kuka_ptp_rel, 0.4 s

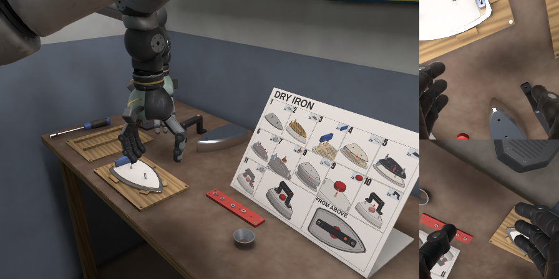R joints 114 26 -114 126 -67 9 62, 405 -98 204, 0 -1 -100, -58 81 -1, 72, tips 0 -50 145, 23 39 146, 0 39 146, -23 39 146. L joints 97 26 -113 78 -72 11 27, 607 186 136, -1 0 -100, 43 90 -1, 105, tips 0 63 145, 23 -60 146, 0 -60 146, -23 -60 147. Torso joints 785. Base. Camera 61 -679 550, 59 69 -43, 76 -65 -1

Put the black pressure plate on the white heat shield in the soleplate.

R: PTP_REL {A1 -0.42, A2 -1.80, A3 0.80, A4 -0.99, A5 -0.22, A6 0.27, A7 2.39}
R: GRIP(42.8)
R: SET_thumb({thumb_x 0.0, thumb_y 10.7, thumb_z -0.1})
R: SET_index({index_x 0.0, index_y -9.5, index_z 0.1})
R: SET_middle({middle_x 0.0, middle_y -10.2, middle_z 0.1})
R: SET_ring({ring_x 0.0, ring_y -10.2, ring_z 0.1})
L: PTP_REL {A1 -0.38, A2 -0.23, A3 0.35, A4 -1.92, A5 -0.11, A6 -0.04, A7 1.99}
L: GRIP(103.5)
L: SET_thumb({thumb_x 0.0, thumb_y 3.1, thumb_z -0.8})
L: SET_index({index_x 0.0, index_y -0.9, index_z -0.5})
L: SET_middle({middle_x 0.0, middle_y -3.0, middle_z -0.4})
L: SET_ring({ring_x 0.0, ring_y -1.4, ring_z -1.0})
